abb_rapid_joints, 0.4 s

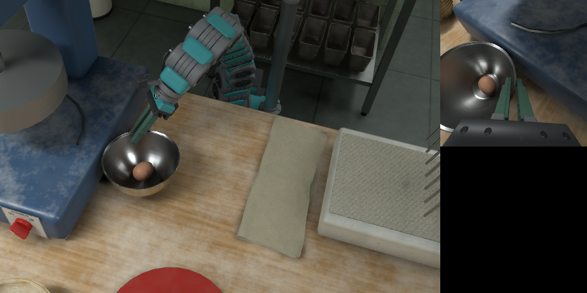R joints -35 7 11 5 -58 35 -131, 631 -104 952, 43 -45 -78, -81 -58 -10, 11. Torso joints 200. Camera 1330 274 1878, -62 -14 -77, -28 96 5
MoveAbsJ [-34.6,7.4,10.9,5.4,-58.3,34.6,-131.4], vmax, fine, tool0;
g_MoveTo 10.8;
Set_torso [200.3];

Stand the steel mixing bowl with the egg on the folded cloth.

MoveAbsJ [-34.5,8.0,10.5,4.3,-57.8,35.2,-133.5], vmax, fine, tool0;
g_MoveTo 0.0;
